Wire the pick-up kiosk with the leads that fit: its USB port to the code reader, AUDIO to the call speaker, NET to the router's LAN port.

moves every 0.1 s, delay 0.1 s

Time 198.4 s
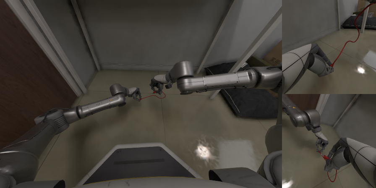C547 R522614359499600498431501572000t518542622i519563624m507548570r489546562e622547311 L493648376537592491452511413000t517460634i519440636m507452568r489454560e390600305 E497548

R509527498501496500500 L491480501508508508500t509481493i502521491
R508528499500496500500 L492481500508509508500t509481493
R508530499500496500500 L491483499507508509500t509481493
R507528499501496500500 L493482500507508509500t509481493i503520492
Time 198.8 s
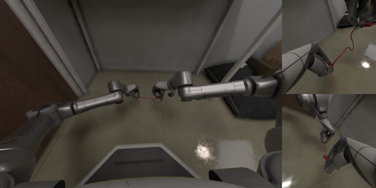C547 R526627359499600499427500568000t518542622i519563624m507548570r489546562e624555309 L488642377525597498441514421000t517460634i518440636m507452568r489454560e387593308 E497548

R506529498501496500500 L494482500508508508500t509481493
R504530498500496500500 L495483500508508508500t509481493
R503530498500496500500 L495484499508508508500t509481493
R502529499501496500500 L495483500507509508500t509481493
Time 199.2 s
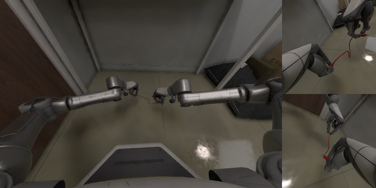C547 R528640358499600499423500564000t518542622i519563624m507548570r489546562e623562307 L485635377513599508430515430000t517460634i517439636m507452568r489454560e384586311 E497548

R500529499501496500500 L494483500507509509500t509481493
R500529498500497499500 L494484500508508509500t509481493
R500528499500497500500e494516503 L495485500508508508500t509481493
R501528500501497500500 L495484501508508508500t509481493
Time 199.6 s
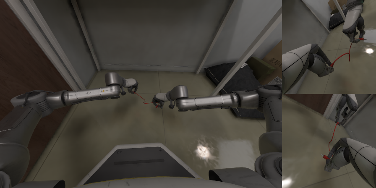C547 R528653357500600499419501559000t518542622i519563624m507548570r489546562e621570308 L482628377503598519420513441000t517460634i517439636m507452568r489454560e382578313 E497548

R501528500501496500500 L495485500507508509500t509481493
R500528500501496500500 L495484501508508509500t509481493
R500528500500497500500 L496485500508508508500t509481493
R500528500500497500500 L496486500507508508500t509481493
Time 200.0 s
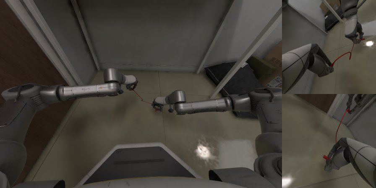C547 R528664358500600500416500555000t518542622i519563624m507548570r489546562e619575308 L480621378493595531413509452000t517460634i517439636m507452568r489454560e381570315 E497548

R500528500501497500500 L495486500507508508500t508481493e498481504
R500529500501496500500t500505498i500495498 L495487500508508508500t508481493
R501527500501497499500 L496488500507507508500t508481493
R501521499500498499500 L497491500505506507500t508481493
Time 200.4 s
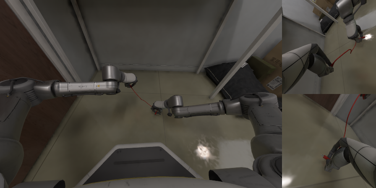C547 R529676358500600500413500550000t518542622i519563624m507548570r489546562e615582308 L478616379487590542407503464000t517460634i517439636m507452568r489454560e380564316 E497548

R500513499500498500500 L498493500504504504500t508481493
R500505500 L498496500t508481493
Lt508481493
L500499500500500500500t508481493
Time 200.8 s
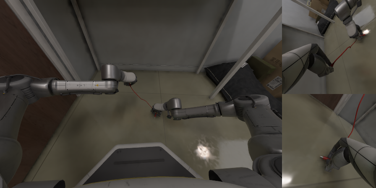C547 R529682358501600500412501548000t518542622i519563624m507548570r489546562e614584308 L477613379484587547405500468000t517460634i517439636m507452568r489454560e379562316 E497548

Lt508481493
Lt508481493
Lt508481493
Lt508481493
Lt508481493
Lt508481493
R498501501 Lt508481493
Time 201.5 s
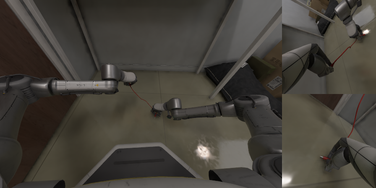C547 R529682358501600500413500548000t518542622i519563624m507548570r489546562e614584308 L477613379484587547405500468000t517460634i517439636m507452568r489454560e380562316 E497548

R495502502 Lt508481493i504521491
R493503502 Lt508481493
R494503502 Lt508482493
R496502501 Lt508482493i499523489
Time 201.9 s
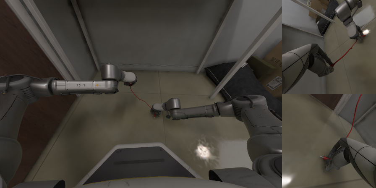C547 R527683359500600500412500548000t518542622i519563624m507548570r489546562e612586309 L477613379484587547405500468000t517460634i524440636m507452568r489454560e380562316 E497548

Lt508482493
Lt509482493
R500500500 Lt509481493i503519492
Lt509482494i503516494
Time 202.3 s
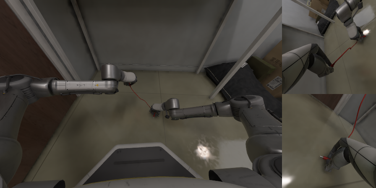C547 R526683359501600500413500548000t518542622i519563624m507548570r489546562e611586309 L477613379484587547405500468000t517461634i517441635m507452568r489454560e380562316 E497548

Rt500503499i501497499 Lt505490497i501509497m500499499r500499499
Rt500501500i500499500 Lt505491498
Rt500499500i500501500 Lt505492498
Lt505491498i501509497
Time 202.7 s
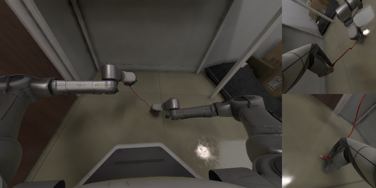C547 R526684359501600500413500548000t518542622i519563624m507548570r489546562e611586309 L477613379484587547405500468000t517461634i517440636m507451567r489453559e380562316 E497548

Rt500498500i500501500 Lt505491497m500500501r500500501
Ri500502500 Lt505491497
Rt499496500i499505500 Lt505491497
Rt499492500i499509500m500499504r500499504 Lt504491498
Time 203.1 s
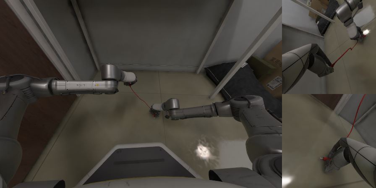C547 R526684359501600500413500548000t518540622i519565624m507548570r489546562e611586309 L477613379484587547405500468000t517461634i517440636m507451568r489453560e380562316 E497548

Rt498489500i498510500m500500506r500499506 Lt504491498
Rt498489500i499508500m500500507r500499506 Lt504491497
Rm500500506r500499505 Lt504491497
Lt504491497
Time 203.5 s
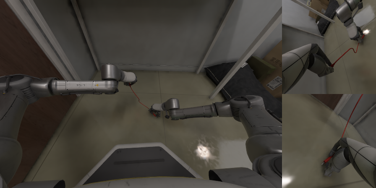C547 R526684359501600500413500548018t516528622i517576624m507547577r489544568e611586309 L477613379484587547405500468000t517461634i517440636m507451568r489453560e380562316 E497548

Ri500499500m500500502r500499502 Lt504491498
Ri500499500 Lt504491498
Rr500500501 Lt504491497
Lt504491497
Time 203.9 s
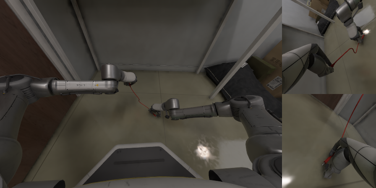C547 R526684359501600500413500548020t516526622i517576624m507547580r489543571e611586309 L477613379484587547405500468000t517461635i517440636m507451568r489453560e380562316 E497548

Lt504491497
R500496499 Lt504491498
R501487497501498500500 Lt504491498
R501481495501494500500 Lt504491497
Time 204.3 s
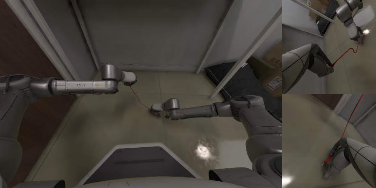C547 R526683358500600500412500548020t516526622i517576624m507547580r489544571e612585309 L477613379484587547405500468000t517461634i517440636m507451568r489453560e380562316 E497548

R501482494500488500500 Lt504491497
R502486495499483500500 Lt504491497
R505489496499480500500 Lt504491498
R507492496499480500500 Lt504491498
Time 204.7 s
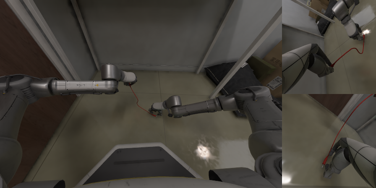C547 R527676356500600501405500530020t516526622i517576624m507547580r489544571e610569318 L477614379484587547405500468000t517461634i517440636m507451568r489453560e380562316 E497548

R509493497500480500500 Lt504491497
R510494497500480499500 L500498499t504491497
R510494498499480499500e453461529 L499496499t504491497
R510495499499480499500 L499494498t504491498
